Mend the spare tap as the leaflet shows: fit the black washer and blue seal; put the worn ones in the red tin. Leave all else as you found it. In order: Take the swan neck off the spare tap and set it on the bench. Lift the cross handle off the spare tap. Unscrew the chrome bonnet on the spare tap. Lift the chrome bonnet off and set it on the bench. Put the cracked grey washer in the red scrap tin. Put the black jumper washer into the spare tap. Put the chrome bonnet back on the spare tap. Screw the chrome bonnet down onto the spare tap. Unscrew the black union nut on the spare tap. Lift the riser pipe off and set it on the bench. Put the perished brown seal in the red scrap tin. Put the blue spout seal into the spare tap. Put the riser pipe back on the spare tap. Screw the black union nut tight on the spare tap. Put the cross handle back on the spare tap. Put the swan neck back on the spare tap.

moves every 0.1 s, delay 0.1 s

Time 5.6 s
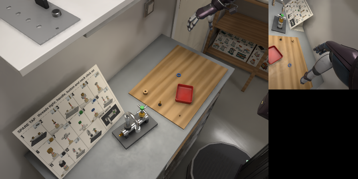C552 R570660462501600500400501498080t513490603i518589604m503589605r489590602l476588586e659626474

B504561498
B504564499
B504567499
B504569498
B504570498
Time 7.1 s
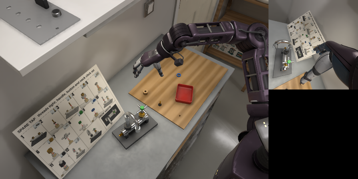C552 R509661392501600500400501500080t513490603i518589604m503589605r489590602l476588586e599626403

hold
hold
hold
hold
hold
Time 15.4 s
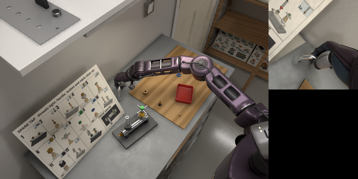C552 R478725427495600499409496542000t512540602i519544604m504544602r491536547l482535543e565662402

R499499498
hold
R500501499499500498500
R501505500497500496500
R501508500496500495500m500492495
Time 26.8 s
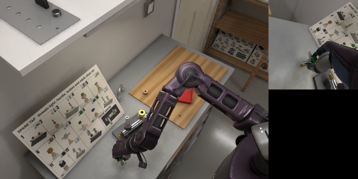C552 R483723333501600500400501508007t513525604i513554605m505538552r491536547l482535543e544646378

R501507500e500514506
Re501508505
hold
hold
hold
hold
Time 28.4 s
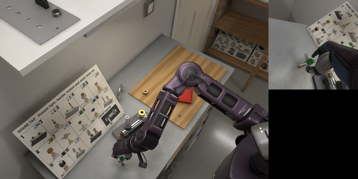C552 R483718334500600500401500514019t512517604i513561605m505536560r491534552l481533547e545646380

R507475512500520500500r500500502l501500501
R511479519500531499500l501500501
R514481524500535499500r500500502l501500501e506478492
R515481526501536499500l500500501e507468485
R516481528501537499500r500500501l500500502e509462479
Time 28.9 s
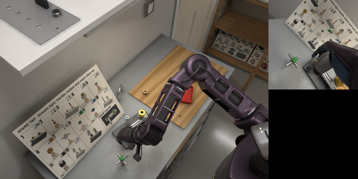C552 R488708344500600499417501555019t512517604i513561605m506537562r492534555l482533548e548638379

R517481529501537500500e511462476
R518482530501537500500e512468478
R518482533501537499500e511475484
R519485537500537499500e510482489
R520490541500537499500e508488494
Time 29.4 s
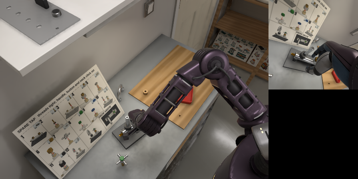C552 R498698360500600499469501595019t512517604i513561605m506537562r492534555l482533550e554621369

R518501544501536499500e503499503
R516512545501534500500e497510511
R512522537501529500500e493516513
R509524526501522499500e490518510
R505516512501512499500e493512505
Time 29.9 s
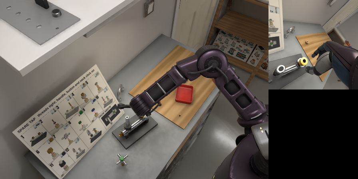C552 R506703381500600499528501596019t512517604i513561605m506537562r492534555l482533550e555622372

R502505503e498504501
hold
hold
R500500498500500500500
hold
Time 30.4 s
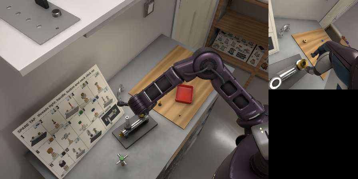C552 R507705384500600499535500594019t512517604i513561605m506537562r492534555l482533550e553625373

Rt500499501i500501501m500500501
R500499499t500494502i501508502m499500510
Rt500484501i502517501m498509527
Rt501478499i504521499m498531539
Rt501479497i505518497m500548531
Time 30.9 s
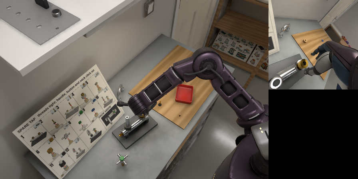C552 R507706383500600499535501594038t512506606i514574607m504540582r492534555l482533550e553625373

Ri505511498
Rm502525502
Rt500498500
hold
hold
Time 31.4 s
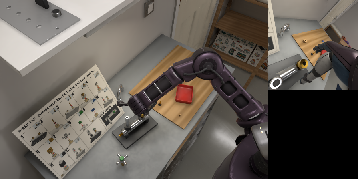C552 R507706384500600499535501594080t513489603i520589604m505589606r492534555l482533550e553625373

hold
hold
R499510498t500512501i500486501m500488500
R497520497500500501500
R497527497t500514501i500488500m500489500
R498528498t500505500i500501500m500497500
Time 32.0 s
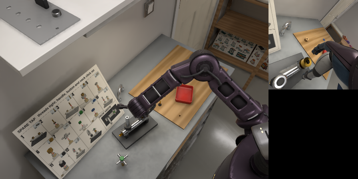C552 R506713383500600499535501594062t513502605i520575605m505578605r492534555l482533550e550629373

R500524499t500506500i500498500m500496499r500500499l500500499
R500518500t500504500i500496500m500495500r500499500l501500500
R501510499i500496500m500495500
Rt500501500i501500500m500499500r500500501
Rt500506500i500498500m500498500r500500499l500500499
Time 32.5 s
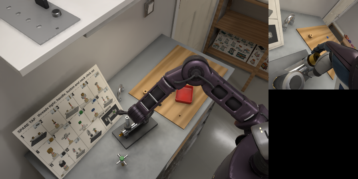C552 R506721383500600499535501594052t513507605i520572605m505572605r492533555l483533550e547634374

Rt500501500i500498500r500501500l499500500
Rt500503500m500497500
Rt500498500m500499500r500500501l500500501
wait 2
R501499499
hold
R500499499
hold
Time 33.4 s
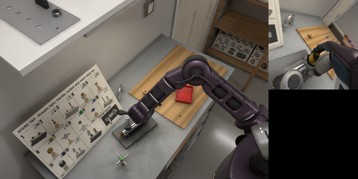C552 R506721383500600499535501594049t513509605i520571606m505570605r492534556l482533550e547634374

R500499499500499500500t500511500i500489500m500488500
R501500499500497500500i500488500
R502500499500496500500t500511500i500488500m500488500
R501499498500496499500t500501500i500499500m500499500
R501499498500494499500t501515496i499492498m500493497r500500499l500500499
R500499498500488500500t502531488i498484495m500486494r500500497l501500498
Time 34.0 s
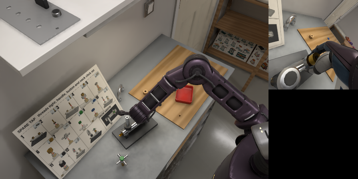C552 R506721383500600499530501595032t513516605i520561606m505560606r492534556l482533550e548633374

R501499498500484501500t504541480i497477492m499480491e508497509
R501499499500483500500i497477492r500500497l501500498e510501515
R500499499500483500500t502540480i498474491m500479491l500500498
R500499500500483500500m501480491r500500498l500500498e511500513
R499499500500483501500t498539481m501481492r500500498l500500498e512503517
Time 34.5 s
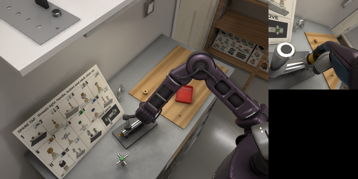C552 R507721383501600499501501600027t519520604i519561606m504557605r492534552l482533547e553632380

R497499499500482501500t495537482i497476492m500484492r500500498
R497499499500486500500t493535484i497478493m500485493r500500498l500501498e509501510
R497499498500492500500t492534486i498479494m500487494r500500498
Rt491532487r500501498l500501498
Rt490532487i499479494
